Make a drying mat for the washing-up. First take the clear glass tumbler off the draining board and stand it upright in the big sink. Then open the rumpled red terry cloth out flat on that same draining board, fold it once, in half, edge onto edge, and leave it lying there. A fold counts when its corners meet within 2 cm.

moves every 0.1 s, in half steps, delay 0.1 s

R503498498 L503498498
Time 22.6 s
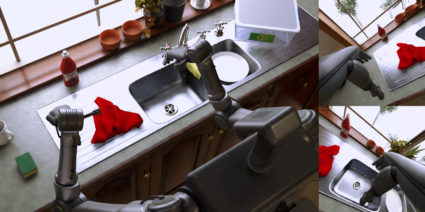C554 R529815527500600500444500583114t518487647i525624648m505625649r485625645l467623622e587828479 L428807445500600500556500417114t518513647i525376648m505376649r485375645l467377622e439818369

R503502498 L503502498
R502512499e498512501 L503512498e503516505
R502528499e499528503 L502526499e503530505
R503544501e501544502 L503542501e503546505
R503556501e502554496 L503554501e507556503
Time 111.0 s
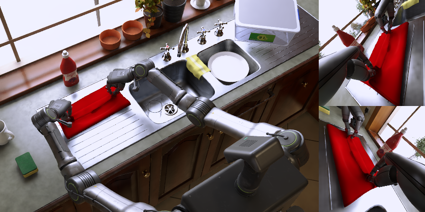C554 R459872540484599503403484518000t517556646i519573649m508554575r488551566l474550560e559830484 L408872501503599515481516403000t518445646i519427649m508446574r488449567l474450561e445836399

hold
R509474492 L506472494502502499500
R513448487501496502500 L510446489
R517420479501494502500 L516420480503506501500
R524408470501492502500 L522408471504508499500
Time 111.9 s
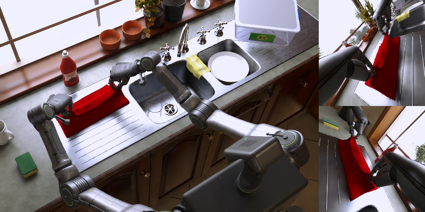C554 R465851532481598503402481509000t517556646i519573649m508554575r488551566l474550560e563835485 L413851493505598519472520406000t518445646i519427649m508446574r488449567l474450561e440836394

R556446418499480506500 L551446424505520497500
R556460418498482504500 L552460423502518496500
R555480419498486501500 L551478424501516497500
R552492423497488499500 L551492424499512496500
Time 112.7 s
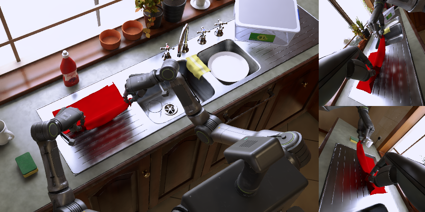C554 R483842505477597499403477492000t517556646i519573649m508554575r488551566l474550560e570852477 L430842468509597521457523413000t518445646i519427649m508446574r488449567l474450561e435844373

R524506463498496497500 L526506464
hold
R506500494 L507500496499502498500
hold
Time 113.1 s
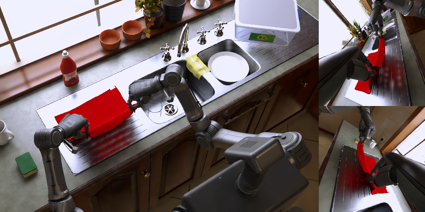C554 R487843499478597499403478491000t517556646i519573649m508554575r488551566l474550560e571856472 L434844462510597521455523413000t518445646i519427649m508446574r488449567l474450561e434847367

hold
hold
hold
hold
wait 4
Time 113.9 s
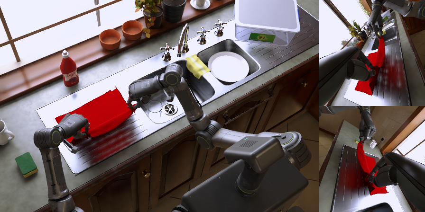C554 R487843499478598498403478490000t517556646i519573649m508554575r488551566l474550560e571856472 L435844462511597520455523414000t518445646i519427649m508446574r488449567l474450561e434847367

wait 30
R490500518 L493498514500498500500
R475502538499504503500 L480500532500496500500
R458502563499506503500 L468502550500494500500
R449506576498510501500 L461506561498492501500
R447516580500512500500 L459514565498488501500
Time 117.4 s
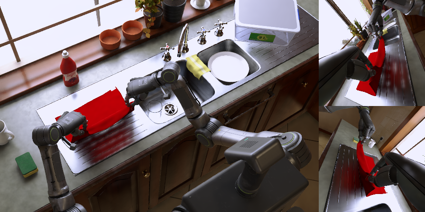C554 R483844504478597498403478492000t517556646i519573649m508554575r488551566l474550560e570853475 L431844467511597520457523413000t518445646i519427649m508446574r488449567l474450561e435846371

R448526577500514500500 L457524566498486501500
R450538573502516499500 L459538565497484502500
R452550569502520496500 L461550564496480505500
R456560564502522496500 L462560563494478506500
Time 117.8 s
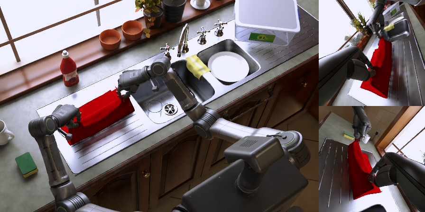C554 R473848518479598498402479499000t517556646i519573649m508554575r488551566l474550560e567845481 L423848478510598519463522409000t518445646i519427649m508446574r488449567l474450561e437843380

R458566561502524496500 L464566562494478506500
R462566556502522496500 L468566557495478503500
R466562551502520496500 L471562550495480503500
R474552541502514496500 L476552540498486504500
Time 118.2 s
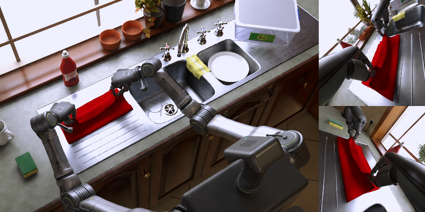C554 R465860529483598500402483512000t517556646i519573649m508554575r488551566l474550560e563840481 L416860489506598516475517405000t518445646i519427649m508446574r488449567l474450561e441842389

R482542531 L482542531
R486534523503504501500 L486538523
R489530519 L489532519
R494520513 L493520512
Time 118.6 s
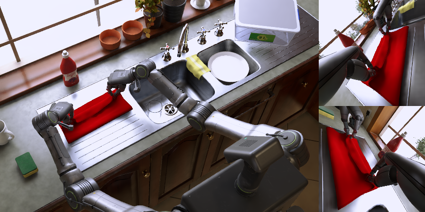C554 R460869536485599502403485518000t517556646i519573649m508554575r488551566l474550560e560834482 L411869495504599515480516403000t518445646i519427649m508446574r488449567l474450561e444841394

L499508506
R503500501
hold
hold
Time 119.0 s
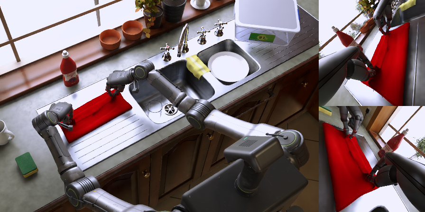C554 R459872538485599502403484518000t517556646i519573649m508554575r488551566l474550560e559833483 L410872497504599515480516403000t518445646i519427649m508446574r488449567l474450561e444840395

hold
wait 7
R505494497 L502494499t505468483
R503492498t504523488i505471487m500499502r500499502l501499502 L502492499t504477488i505529488m500500502r500501501l501501501
R503490498t502499498i502489496m500498505r500498505l501499504 L502490499t501500498i501511496m500502507r500501502l500501504
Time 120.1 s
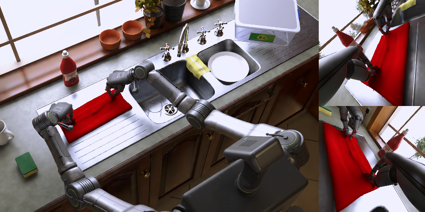C554 R459872538484599503403484518000t517556646i519573649m508554575r488551566l474550560e559833483 L410872497504599515480516403000t518445646i519427649m508446574r488449567l474450561e444841395

R503490498t501478502i499505500m499497509r500497509l501497508 L504490499t500521501i499494500m500501508r500502506l500501506
Rt500474502i498510501m499499510r500498506l500498505 Lt500525502i499490501m500501510r500502510l501502508
Rt500476501i498513501 Lt500525502i499487502
Rt500490500i499506500m500501504r500500502l500500502 L503496498t500510501i500494501m500501504r500501505
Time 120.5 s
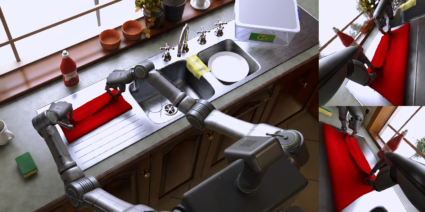C554 R459871538484599503403484518007t518538648i519576649m507551584r488548574l474547567e559833483 L410871497504599515480516403008t518461647i518424649m508448583r488451573l474452567e444840395

Rt500499500r500500502 Lt500502500i500499500m500500502l500500502
Ri500499500r500500503l501500502 Lt500498500r500500501
Rl501500502
Rr500500502
hold
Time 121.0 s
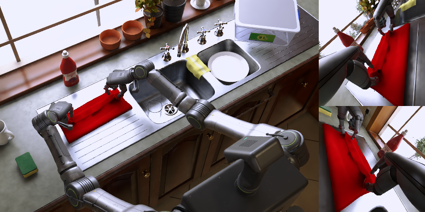C554 R459871538484599503403484518019t518530648i518582649m507552588r488548578l475546570e559833483 L410870497504599515480516403020t518471648i518418650m508448588r488452579l474453571e444840395

hold
R493494514 L493494514498498501500
R484490530 L483488528
R484472541 L472472535
R496456541500502500500 L469456525
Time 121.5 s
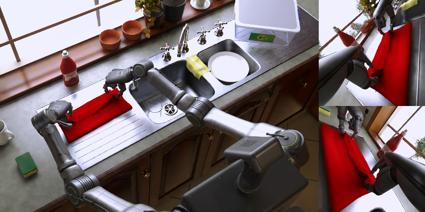C554 R457870540484599502403484518019t518530648i518582649m507552588r488548579l475547571e557827484 L408870499503599515481515403020t518471648i518418650m508448588r488452579l474453571e444837398

R514432532 L469432504501498502500
R531416518 L472416483
R545422504502502503500 L480422465504498502500
R552438492502502506500 L490438456507498500500
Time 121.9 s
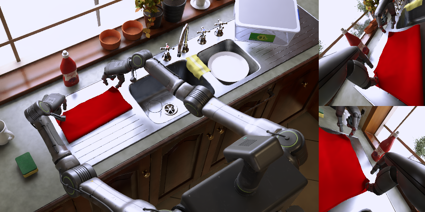C554 R457861547485599502403484519019t518530648i518582649m507552588r488548579l475547571e556817489 L402861502503599515482515403020t518471648i518418650m508448588r488452579l474453571e441828401

R552456485503502508500 L496456450508496497500
R554462484501504509500 L497460447508496497500
R562464478501504509500 L497462437511496498500
R571464473502504511500 L502460430512496497500
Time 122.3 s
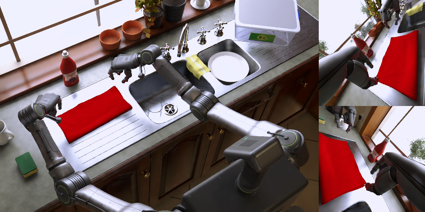C554 R465851546480598505404480520019t518530648i518582649m507552588r488548579l475547571e564829490 L400851494503598519484519403020t518471648i518418650m508448588r488452579l474453571e436830393

R579462468503506512500 L504460418512494497500
R587458462503506515500 L505456409515492497500
R590458463502506513500 L504456407515494497500
R579466468500506512500 L504462418514494496500
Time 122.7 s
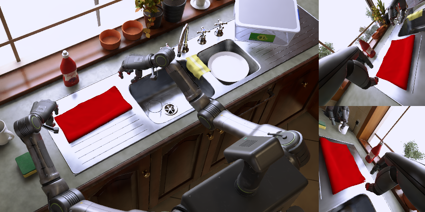C554 R477844541473596508407472523019t518530648i518582649m507552588r488548579l475547571e574842488 L400844481503596527488527405020t518471648i518418650m508448588r488452579l474453571e431837377

R557474475499504510500 L504472440509496496500
R533486488 L503484467
R516496495
hold
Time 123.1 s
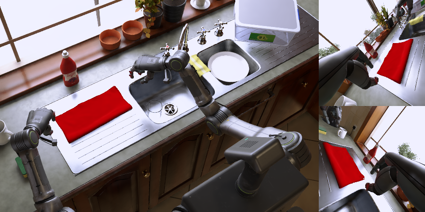C554 R488839536467594510410465526019t518530648i518582649m507552588r488548579l475547571e583850488 L401839469503594534491534406020t518471648i518418650m508448588r488452579l474453571e428838363

L503498501
hold
R503496498
hold
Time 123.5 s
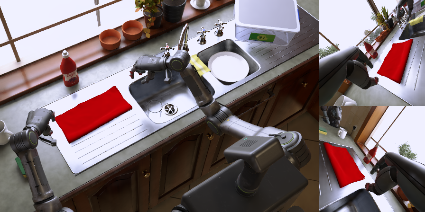C554 R489839536467594509410466526019t518530648i518582649m507552588r488548579l475547571e583850488 L401839469503594533491534406020t518471648i518418650m508448588r488452579l474453571e427838362

hold
hold
hold
hold
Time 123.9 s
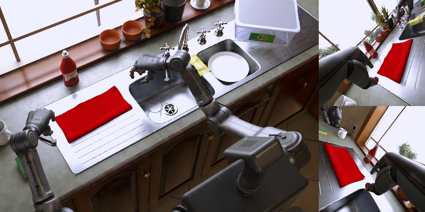C554 R489839536467594509410466526019t518530648i518582649m507552588r488548579l475547571e583850488 L401839469503594533491534406020t518471648i518418650m508448588r488452579l474453571e427838362

hold
hold
hold
hold
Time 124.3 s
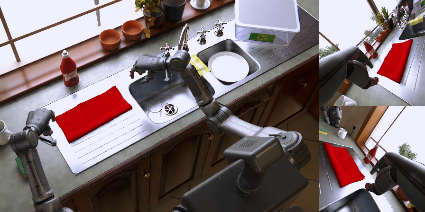C554 R489839536467594509410466526019t518530648i518582649m507552588r488548579l475547571e583850488 L401839469503594533491534406020t518471648i518418650m508448588r488452579l474453571e427838362

done
